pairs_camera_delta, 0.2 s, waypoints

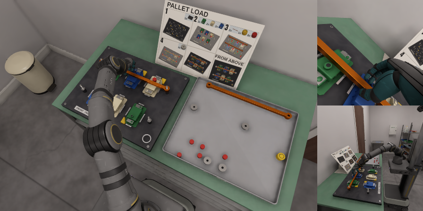R -140 -160 981, 2 41 91, 48 -80 35, 21, tips 13 22 104, 20 56 105, 5 56 105. Base. Camera 869, -7 -44 -90

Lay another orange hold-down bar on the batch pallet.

position x=+19 y=-8 z=-25 grip=+1 thumb thumb_x=+0 thumb_y=+0 thumb_z=+0 index index_x=+0 index_y=+0 index_z=+0 middle middle_x=+0 middle_y=+0 middle_z=+0 | base forward=+0 left=+0 turn_left=+0.0
